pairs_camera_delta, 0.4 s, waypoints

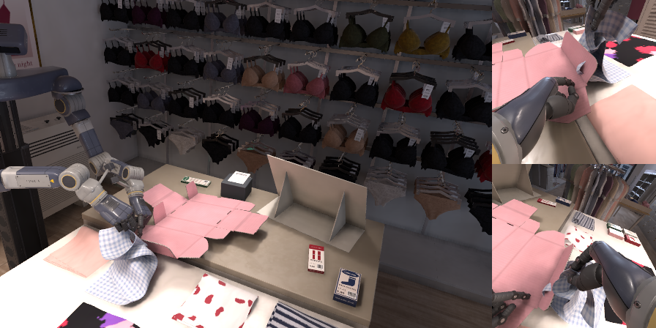R -372 205 1129, 16 75 64, 89 18 -43, 0, tips 10 33 125, 22 43 123, 7 50 126, -10 42 56, -22 42 51. L -438 260 1317, -32 94 -9, -82 -23 52, 0, tips 33 -78 95, 29 -111 121, 5 -41 64, -10 -37 59, -22 -37 54. Base. Camera 820, 7 -91 -41

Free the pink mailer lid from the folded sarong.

R: position x=-21 y=+29 z=-2 rotation rx=+0.1 ry=+0.0 rz=+0.2 thumb thumb_x=+8 thumb_y=+35 thumb_z=-15 index index_x=-4 index_y=-10 index_z=-5 middle middle_x=-3 middle_y=-17 middle_z=-10 ring ring_x=+0 ring_y=+0 ring_z=+0 little little_x=+1 little_y=-1 little_z=+0 | L: position x=-2 y=+5 z=+3 rotation rx=+1.3 ry=-0.4 rz=+1.1 thumb thumb_x=+0 thumb_y=+0 thumb_z=-1 index index_x=-4 index_y=+7 index_z=+2 middle middle_x=+0 middle_y=+0 middle_z=+0 ring ring_x=+0 ring_y=+0 ring_z=+0 little little_x=+0 little_y=+0 little_z=+0 | base forward=+0 left=+0 turn_left=+0.0
